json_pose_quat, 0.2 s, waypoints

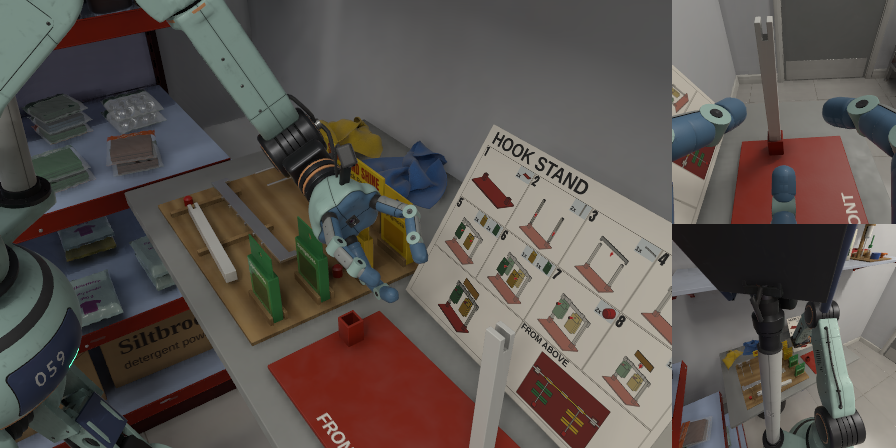R 551 57 224, 68 -69 -25, -69 -50 -51, 56, tips 0 -36 147, 31 18 147, -31 18 147. Base. Camera 641 -471 672, -23 78 -58, 97 25 -4
{"arm": {"position": [0.551, 0.057, 0.224], "rotation": [0.069, 0.618, -0.494, 0.608], "gripper": 0.056, "thumb": [0.000, -0.036, 0.147], "index": [0.031, 0.018, 0.147], "middle": [-0.031, 0.018, 0.147]}, "base": [0.000, 0.000, 0.000]}

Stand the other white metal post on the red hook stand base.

{"arm": {"position": [0.531, 0.073, 0.225], "rotation": [0.025, 0.590, -0.554, 0.587], "index": [0.032, 0.018, 0.146]}}
